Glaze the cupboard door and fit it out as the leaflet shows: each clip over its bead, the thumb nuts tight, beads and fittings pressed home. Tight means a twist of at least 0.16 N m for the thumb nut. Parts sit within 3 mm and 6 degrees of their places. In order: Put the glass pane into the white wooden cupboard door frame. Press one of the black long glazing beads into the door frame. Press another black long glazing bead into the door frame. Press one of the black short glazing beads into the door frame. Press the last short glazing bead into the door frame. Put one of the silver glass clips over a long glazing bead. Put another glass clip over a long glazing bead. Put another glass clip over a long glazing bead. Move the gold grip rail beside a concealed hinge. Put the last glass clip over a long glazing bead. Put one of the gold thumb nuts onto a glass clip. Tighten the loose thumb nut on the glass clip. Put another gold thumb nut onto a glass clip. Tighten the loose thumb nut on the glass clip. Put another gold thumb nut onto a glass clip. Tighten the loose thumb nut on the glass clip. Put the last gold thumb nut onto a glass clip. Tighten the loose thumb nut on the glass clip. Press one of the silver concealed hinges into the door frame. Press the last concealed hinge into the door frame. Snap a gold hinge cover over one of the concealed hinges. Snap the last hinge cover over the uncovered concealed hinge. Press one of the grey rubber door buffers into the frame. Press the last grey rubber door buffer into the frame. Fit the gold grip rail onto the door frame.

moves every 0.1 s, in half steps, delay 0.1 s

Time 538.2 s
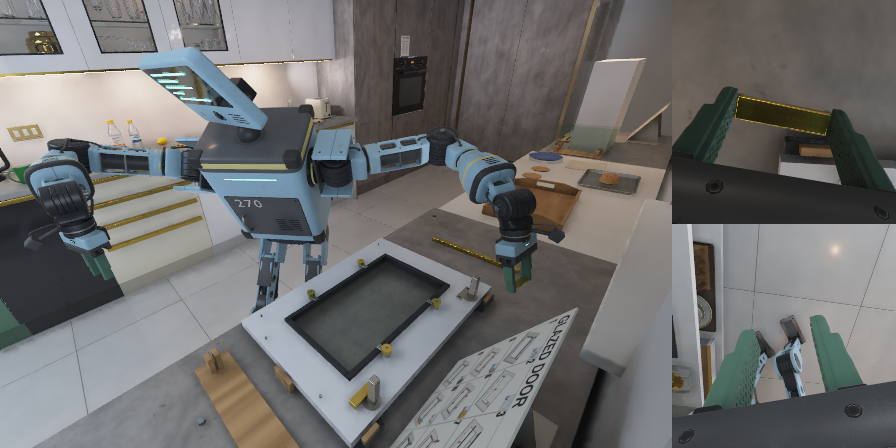C527 R342613412500600500411500545040e300550477 L611632407516596477419500442069e581560489

L446498562502496502500
L446492560502494502500
L446492556500494500500e482476555
L437494543500494500500e485482543
L429498519500494502500e491490519
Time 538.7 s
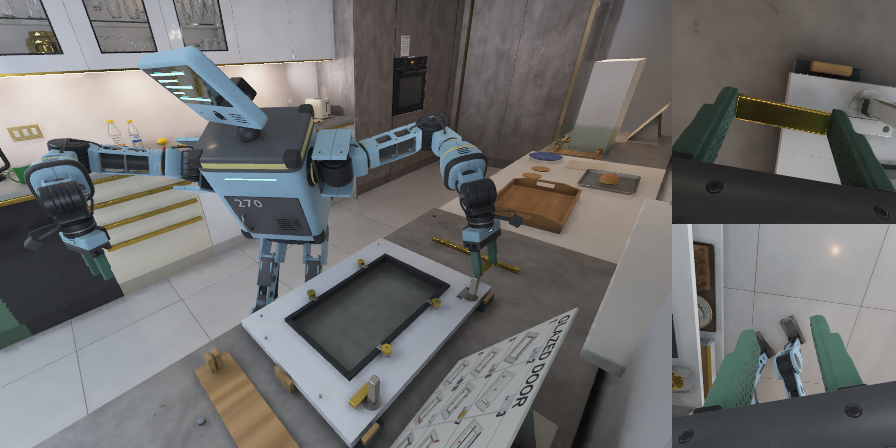C527 R342613412500600500410500545040e300550477 L596631423518596478421500438069e576553506

L431502483502494502500e505500482
L441506454502494500500e515512453
L452508441500496500500
L464508448
L483510461498498500500
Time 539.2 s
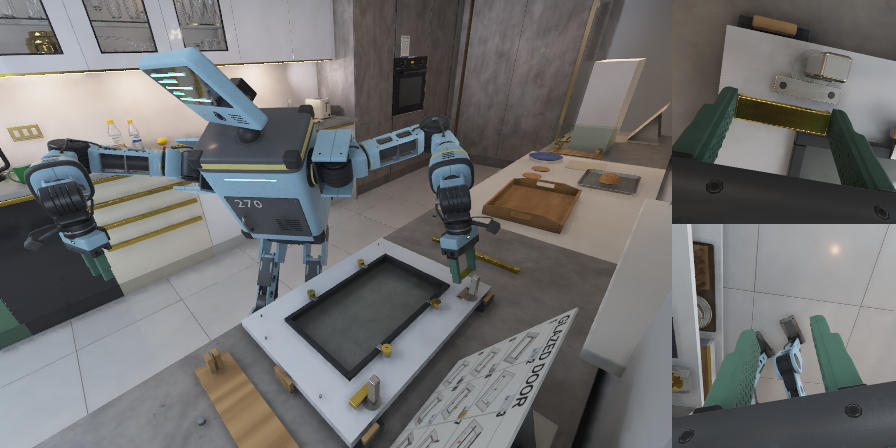C527 R342613412500600500411500545040e300551477 L580632415518596480425500434069e578554501

L498512474
L505510484
L507506491
hold
hold
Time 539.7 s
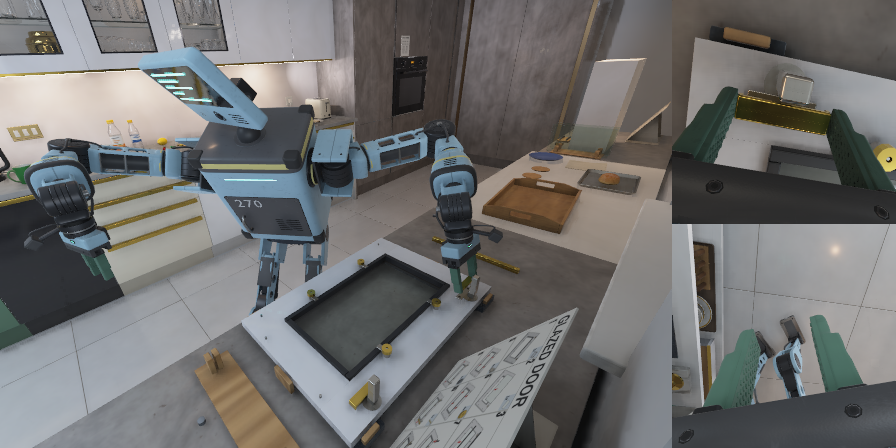C527 R342613412500600500410500545040e300550477 L580634410518596479425500434069e579556494

hold
L498508500
L498514500
L500518500
L500516500
L500512500
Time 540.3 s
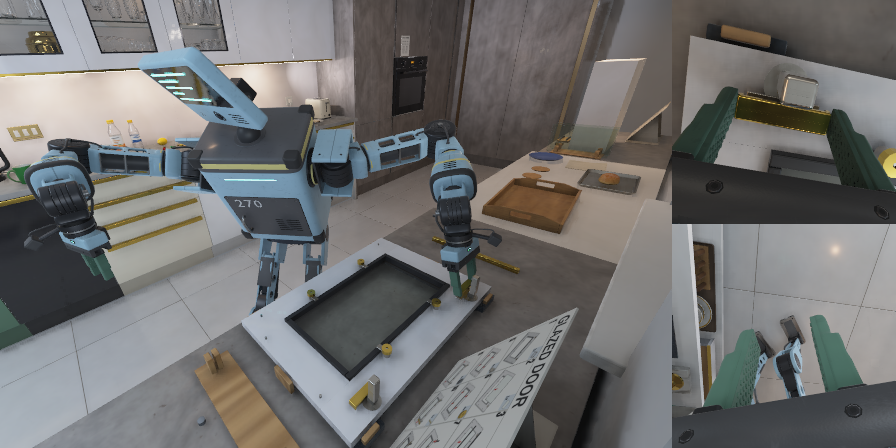C527 R342613412500600500411500545040e300550477 L580637410518596479425500434069e579556493

L500508500
L500506500
L500502500
hold
hold
L500502500
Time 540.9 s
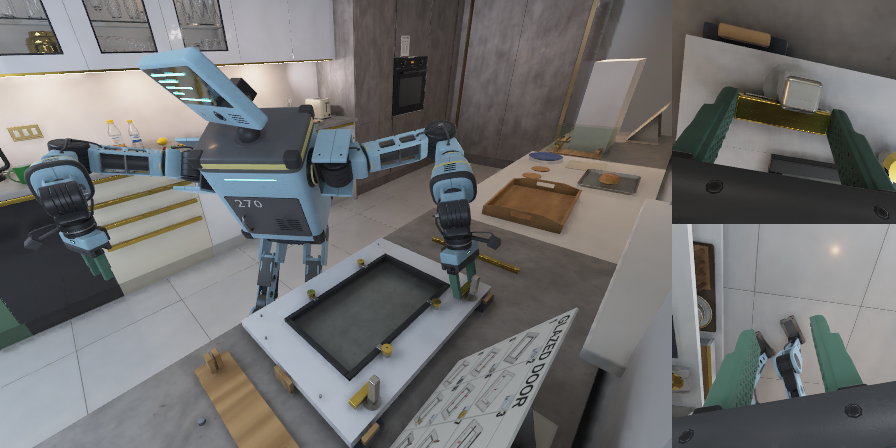C527 R342613412500600500411500545040e300550477 L580638410518596479425500434069e580556492

L500504500
L500506500
L500508500
L500508500
L498508500
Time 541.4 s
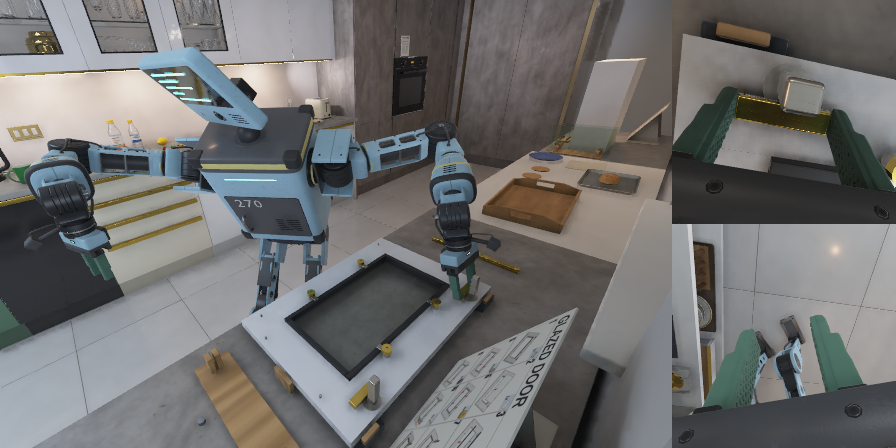C527 R342613412500600500411500545040e300550477 L580640410518596479425500434069e580557492

L498508500
L500500500
L498498502
hold
hold
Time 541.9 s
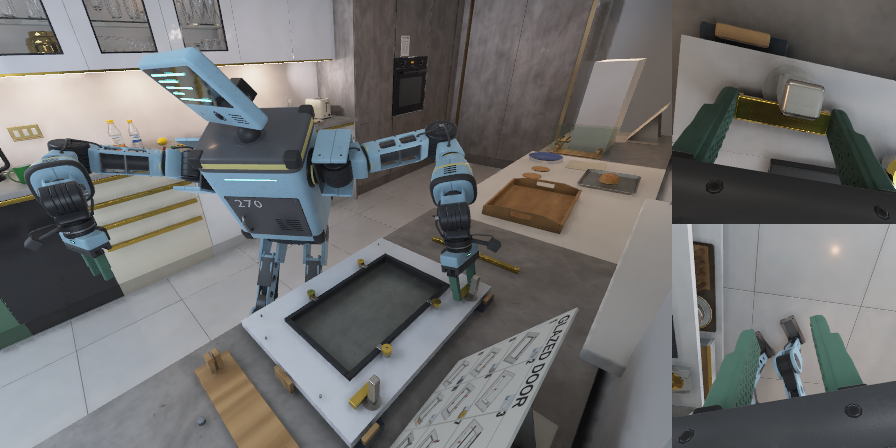C527 R342613412500600500411500545040e300551477 L580640410518596479425500434069e580557492

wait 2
L498502502
L500506502
L500512502
L502514502
L502516502
hold
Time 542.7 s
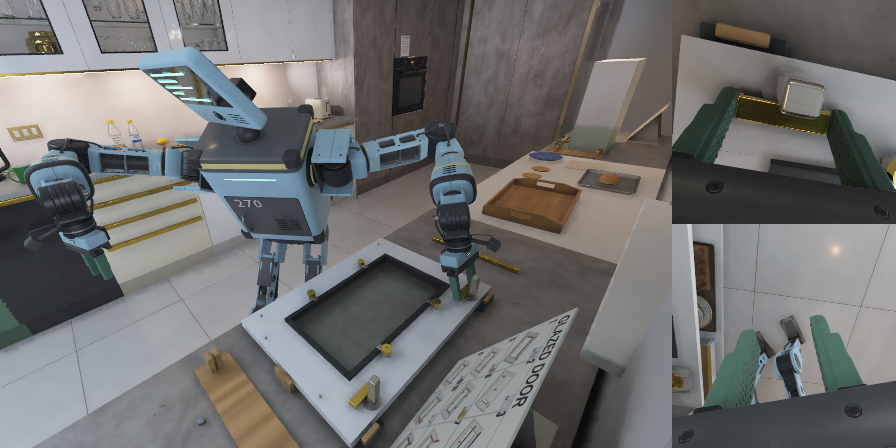C527 R342613413500600500411500545040e300550477 L580640410519596479425500434069e580557491

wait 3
L502512502
L502506502
L500502502
L500500502502500500519
hold
L500498500
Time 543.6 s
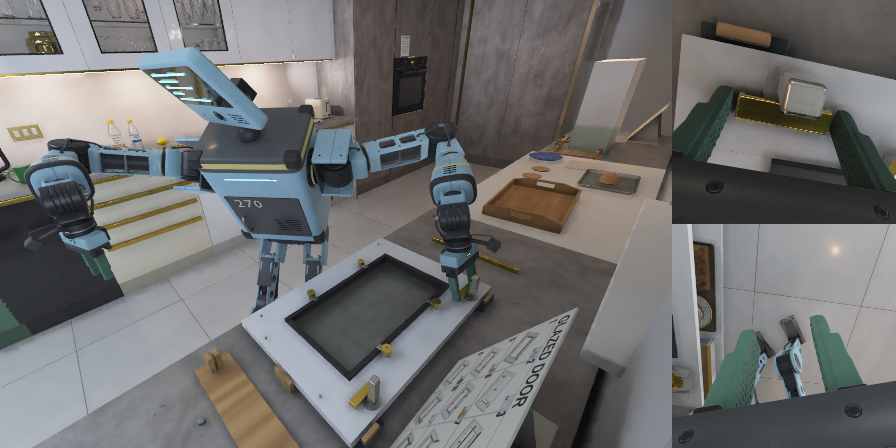C527 R342613412500600500410500545040e300551477 L580640410519596479425500434083e580556491

hold
hold
hold
L496476506500498502500
L493454515500496502492
L496442524505488508500
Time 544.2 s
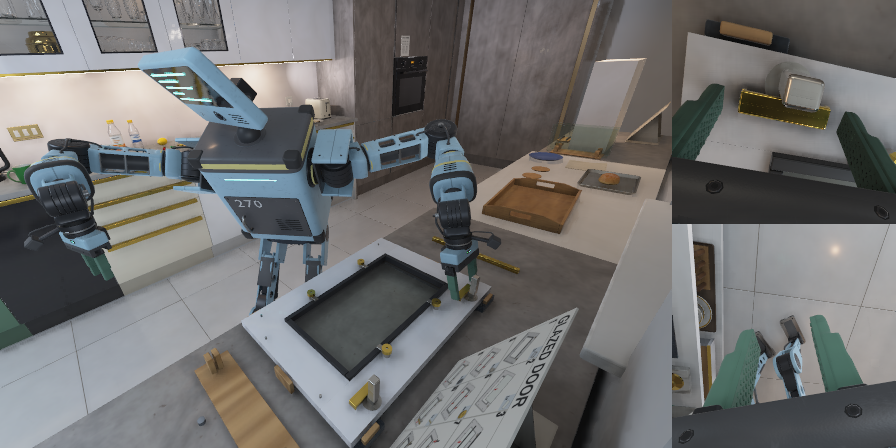C527 R342613412500600500410500545040e300551477 L580637411518596480426500433088e579556492

L502444528509478511492e496492524
L506454526511472513500
L508464522511472515492
L508470522511472515500
L506470522511472515492
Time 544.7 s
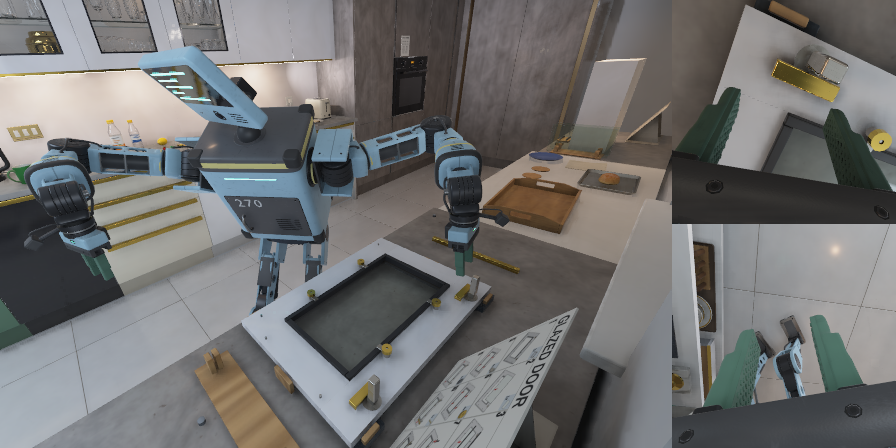C527 R342613412500600500411500545040e300550477 L581624418510599491442498419065e578553498

L506474522509474513500
L507478520509478509492
L507482514507484508500
L503488508504490506492
L502492504502494504500
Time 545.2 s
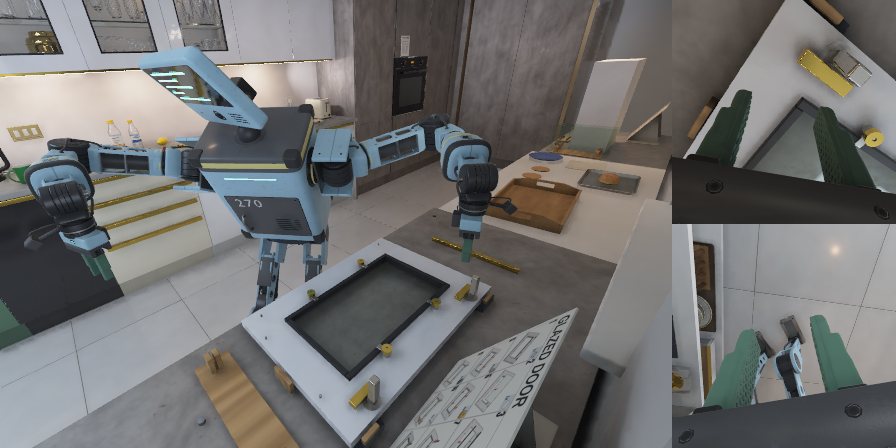C527 R342613412500600500410500545040e300550477 L582618422501600499459500409043e578551499

L502496502502496502492
hold
hold
hold
B501498506
B503495515
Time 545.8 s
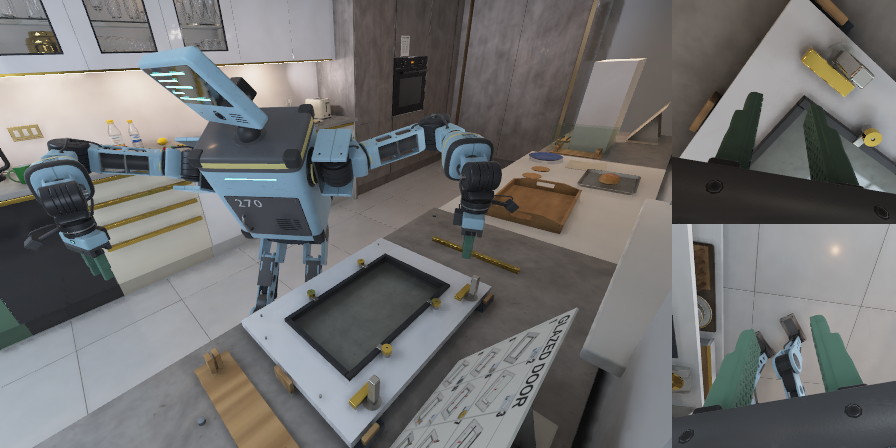C527 R342613412500600500410500545040e300550477 L582617423500600500462500408033e578551499

L498500500500500500503 B505492527
B507488538
B509485548
L500498500500500500496 B511482556
B513480563
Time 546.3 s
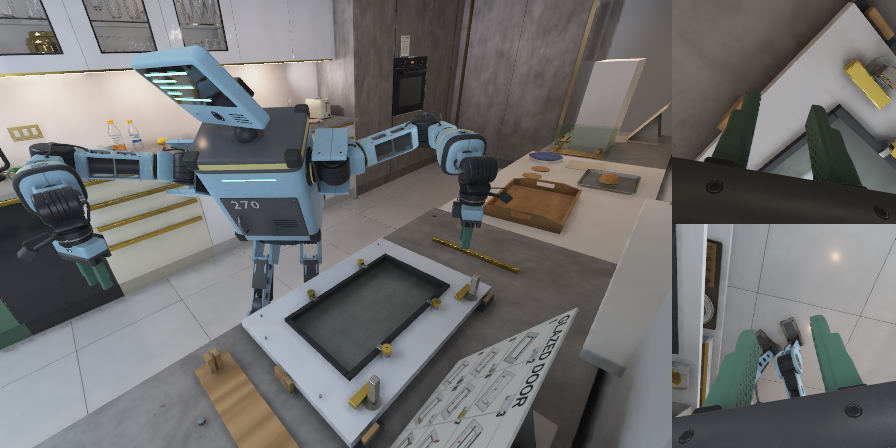C527 R349613400500600500406500534040e300550459 L586617437500600500472500404036e573551512

L500500498 B514478570
L498500498500500500506 B515477575
B515476579
L500500500 B516475580
B516476579
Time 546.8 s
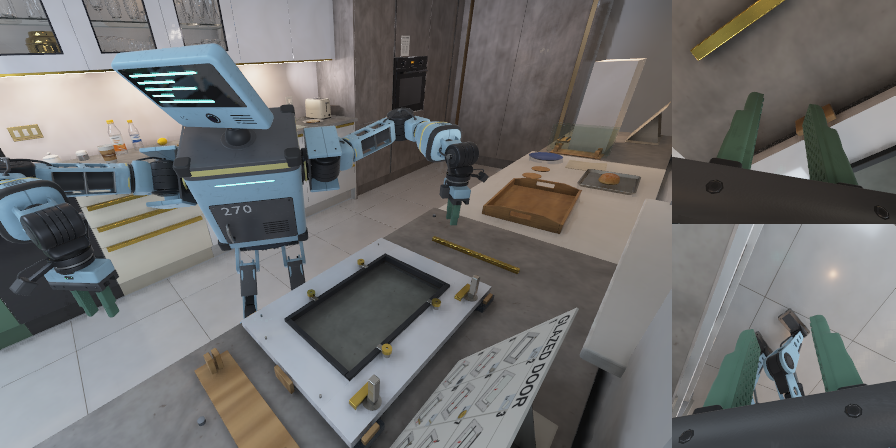C527 R369613374500600500400500508040e306550419 L588617473500600500498500400032e556551542

B516476579
B515477574
B514478569
B512480564
B511483557
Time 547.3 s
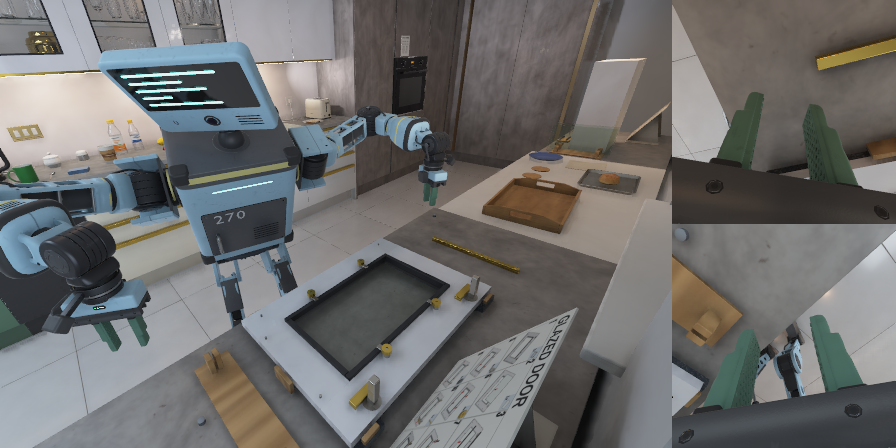C527 R397613353500600500402500480040e325550379 L580617509500600500527500404032e529551567

B509486548
B507488538
B505491527
B503495516
hold
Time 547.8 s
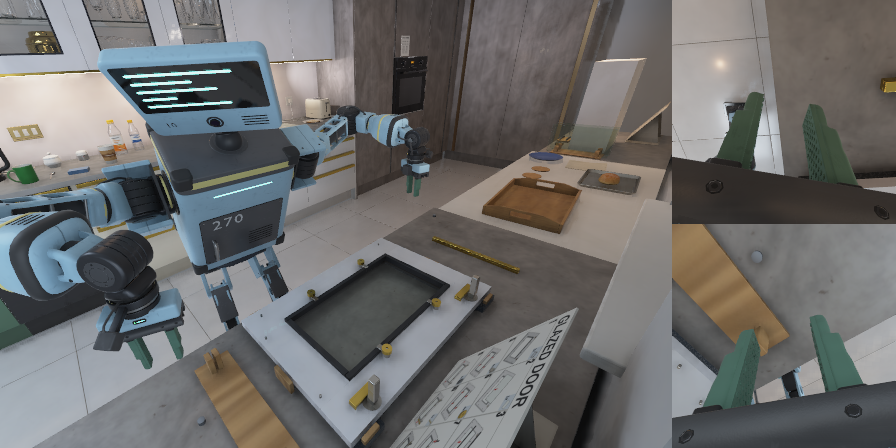C527 R416613345500600500407500464040e341550358 L571617530500600500542500409032e511551578

hold
hold
hold
hold
R502508498500508500490 L510506505500494500503
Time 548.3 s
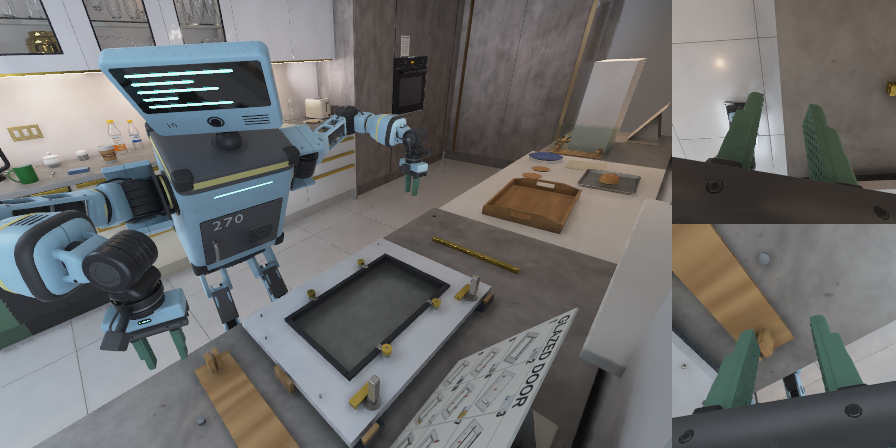C527 R418613345500600500407500463040e342550357 L570617531500600500543500410032e510551578

R504514496500518500500 L523512510500488500500
R506522494500528500500 L531518514500484500495
R508526493500534500500 L537522515500480500500
R510528493500536500500 L539524517500478500500
R510526493500536500500 L537524517500478500500
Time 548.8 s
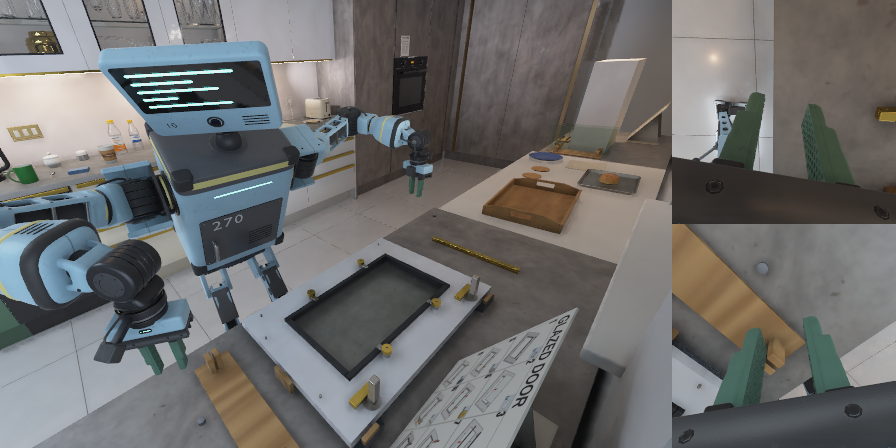C527 R419618344500600500402500481030e343552356 L576621534499600500553500415030e514553576

R510526493500536500500 L537524515500478498500
R508526493500536500500e514500497 L537524517500478498500
R508528493500534500500 L537524517502478500500
R510526493500534500500 L539524517502478500500
R509526491500536498500 L539524515500478498500
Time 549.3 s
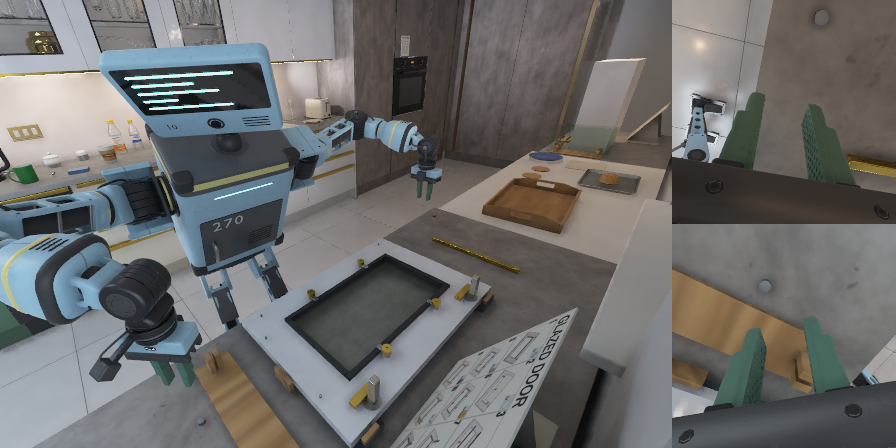C527 R421625342500600500401500515030e347553355 L586627538499600500570501428030e520556573

R507528489500536500500 L535526516500478498500
R507528491500534500500 L533524514500478500500
R509528491500534500500 L531526512500478500500
R508530493500536500500 L531528512500478500500
R506532494500534500500 L529526512502478498500
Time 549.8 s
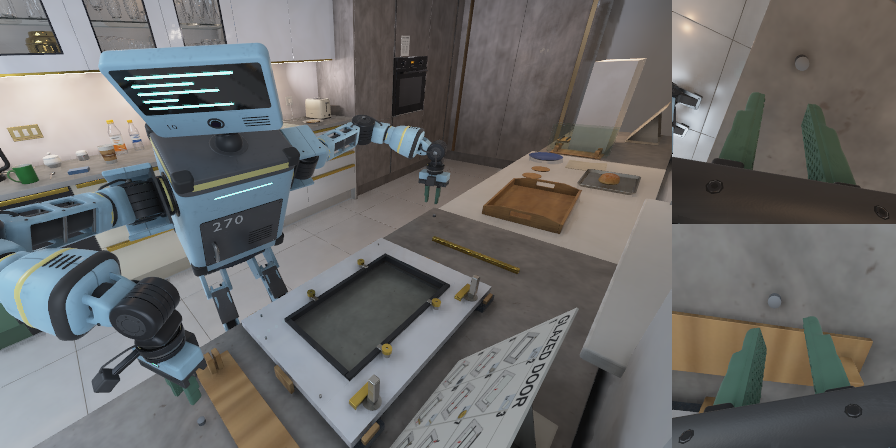C527 R423632340500600500411500546030e351556353 L596634542499600500583500444030e526561568

R504532496500532500500e512504497 L521526509502480498500
R504528496500526500500 L510524505500484500500
R502522498498520500500 L504520502500488500500
R502520500498514498500 L502514500500492498500
R500516500500508498500 L500510498500496500500
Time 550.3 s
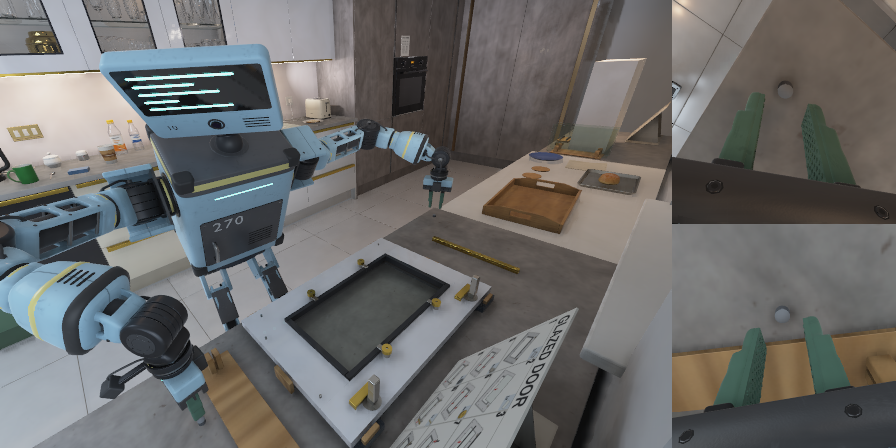C527 R425640339500600500427500568030e354558353 L601641544500600500591500459030e530564565

R500510500500504500500 L500506500500496500500
R500504500500502500500
hold
R500500500
hold
L500502500
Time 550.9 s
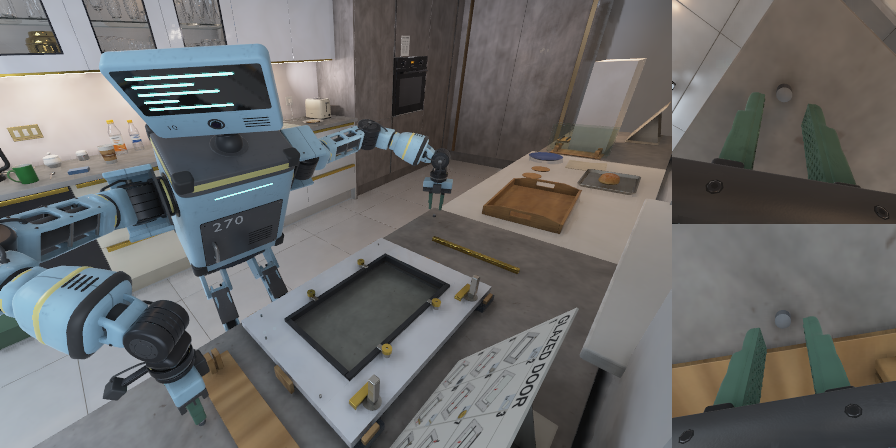C527 R425643339500600500430500571030e354559352 L601642544500600500592500462030e530564565

R500506500 L500508500
R502514500 L500514500
R502522500 L500522500
R500526500 L500526500
R500524500 L498524500
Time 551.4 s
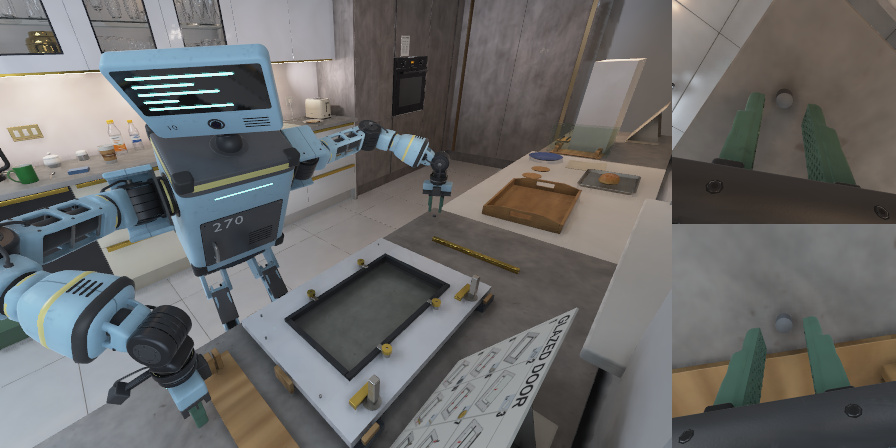C527 R425646339500600500430500571030e355560352 L601646544500600500592500462030e530565564

R502520500 L498520500
R502514502 L500516498
R500510502 L500512500
R500506500 L500508500
R500504500
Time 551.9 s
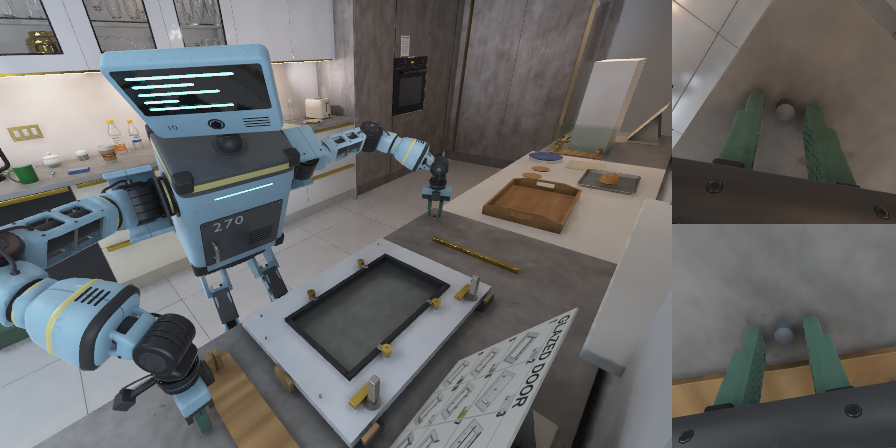C527 R425650339500600500430500571030e356562351 L600650544500600500592500462030e531566563

L500502500
hold
hold
hold
R500500500500500500494 L500498500500500500494
hold
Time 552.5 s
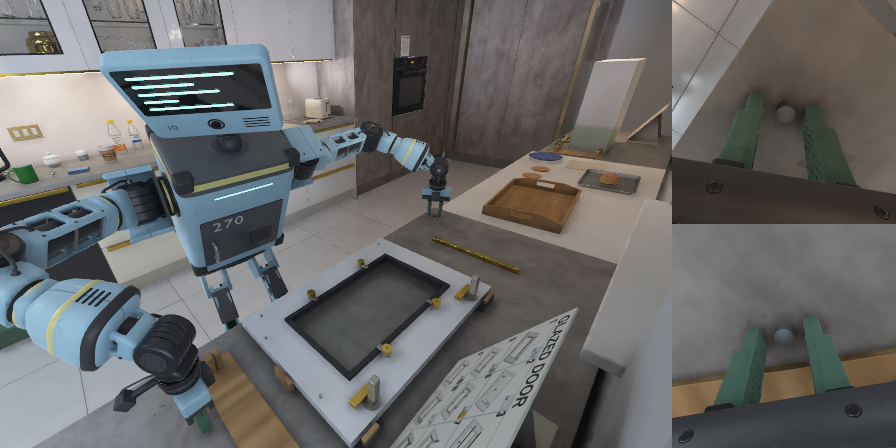C527 R425651339500600500430500571028e356563351 L600651544500600500592500462029e532566563

R500500500500500500494 L500500500500500500494
hold
R500500500500500500494 L500500500500500500494
hold
R500500500500500500496 L500500500500500500496
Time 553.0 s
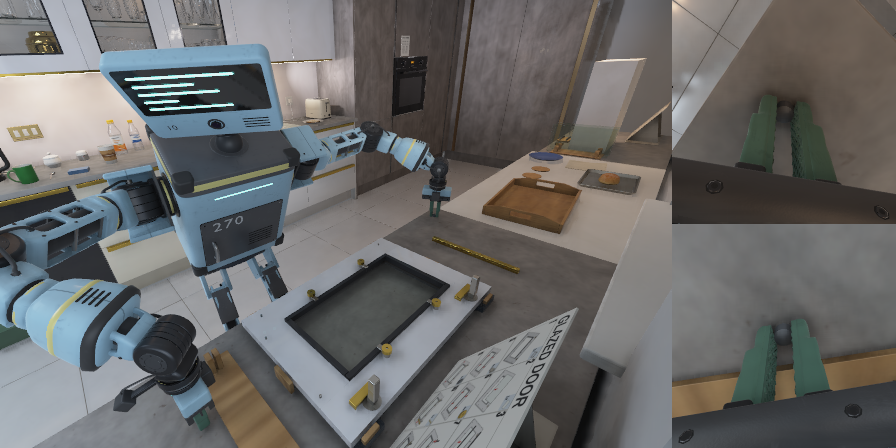C527 R425651339500600500430500571013e356563351 L600651544500600500592500462013e532566563

hold
R500500500500500500496 L500500500500500500496
R500500500500500500504 L500500500500500500504
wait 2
R500482500 L498476496
R500460500 L493450488
R500440502 L476434474500496500500
R502432506e490468507 L459436457500490500500
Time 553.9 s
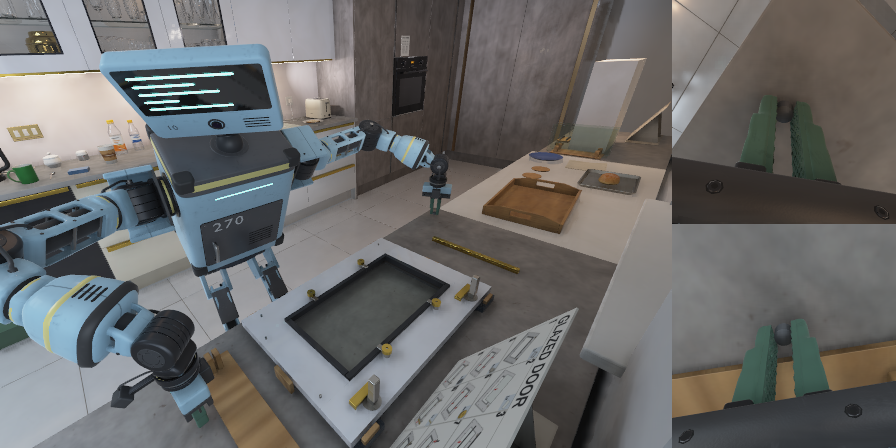C527 R425646339500600500430500571013e355561352 L600646543500600500592500462013e530564564

R507432520e497464508 L444452442500486502500e473476522
R513444535 L435470432500484502500e477484518
R518462553 L429484429500484502500e481486513
R523474565 L429486429498482500500e485484511
R523494571 L429492431498480500500e492490507
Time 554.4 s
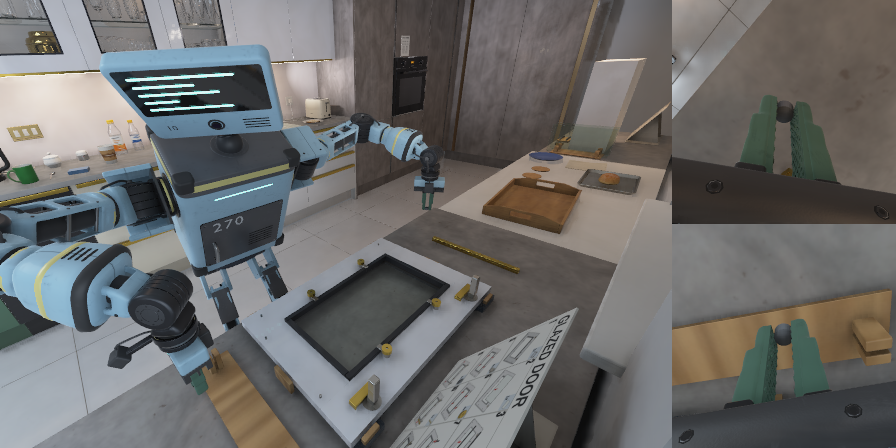C527 R428631346501600500430501571013e354553354 L585634527500600501596500473013e524558569

R525500572 L431494431500480500500e498494502
R523504575 L429494429500482502500e502498496
R519502573 L425492427498482502500e506504494
R521500571 L425492431500482502500
R525498572 L427492429500480500500
